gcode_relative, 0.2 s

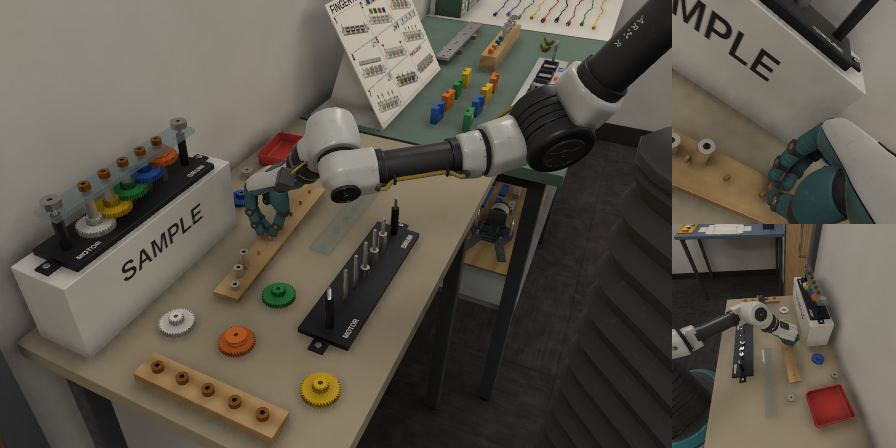R 494 -478 30, 7 -1 -100, 71 -70 6, 5, tips 15 36 124, 24 56 126, 6 55 125, -10 40 59, -21 39 53. Base. Camera 605 302 608, -23 -77 -59, -96 28 0

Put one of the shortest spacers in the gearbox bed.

G91 G1 X-0.4 Y0.0 Z5.3 A0.0 B0.0 C0.0 S0.0
M100 (index) 0.0 -0.9 0.1
M100 (middle) -0.4 -1.3 -0.3
M100 (little) -0.3 1.1 -1.7
